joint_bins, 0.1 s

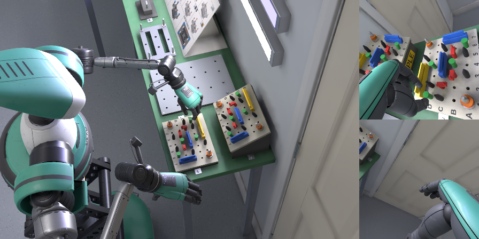R joints 101 84 -71 144 -100 87 -120, 350 -225 340, 0 0 -100, 100 0 0, 96, tips 15 -12 123, 21 106 124, 4 106 125, -13 107 122, -28 104 102. L joints 9 44 -14 108 64 -64 -30, 449 220 58, 3 -4 -100, -65 76 -5, 11, tips 15 -28 125, 15 -66 126, 7 -43 70, -10 -41 62, -22 -40 56. Torso joints 334. Base. Camera 336 -831 1652, 4 55 -84, 99 -14 -4

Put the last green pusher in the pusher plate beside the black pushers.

128 128 128 128 128 128 128 255 128 128 128 128 128 128 128 128 128 128 128 128 128 128 128 126 135 137 140 130 121 141 33 128 130 128 128 126 128 127 128 129 128 128 129 128 128 129 128 128 128 128
